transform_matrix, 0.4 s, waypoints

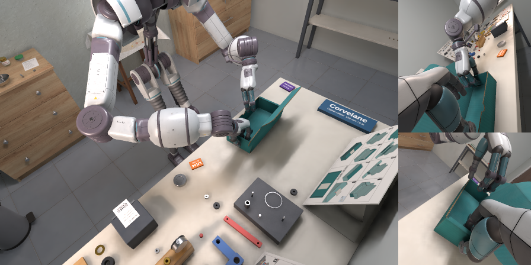R 668 -135 43, 14 1 -99, -1 100 0, 5, tips 21 45 151, 30 69 153, 6 71 153. L 601 21 123, 27 -7 -96, -58 79 -22, 67, tips 22 -15 154, 30 -102 154, 6 -103 154. Base. Camera 1032 -675 907, -49 41 -77, 73 68 -10
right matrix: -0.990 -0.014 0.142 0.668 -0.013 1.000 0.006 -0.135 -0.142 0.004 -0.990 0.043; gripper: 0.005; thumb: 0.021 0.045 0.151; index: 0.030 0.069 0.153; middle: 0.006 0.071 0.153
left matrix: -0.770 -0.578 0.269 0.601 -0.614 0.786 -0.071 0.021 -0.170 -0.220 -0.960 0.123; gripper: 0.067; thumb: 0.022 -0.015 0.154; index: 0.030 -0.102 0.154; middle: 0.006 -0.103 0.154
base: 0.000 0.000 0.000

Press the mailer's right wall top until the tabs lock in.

right matrix: -0.990 -0.015 0.139 0.668 -0.015 1.000 0.005 -0.134 -0.139 0.003 -0.990 0.036; gripper: 0.000; thumb: 0.024 0.060 0.147; index: 0.029 0.060 0.150; middle: 0.006 0.070 0.152
left matrix: -0.552 -0.762 0.338 0.583 -0.821 0.568 -0.060 0.000 -0.146 -0.311 -0.939 0.125; gripper: 0.051; thumb: 0.022 -0.025 0.154; index: 0.030 -0.094 0.154; middle: 0.006 -0.094 0.154
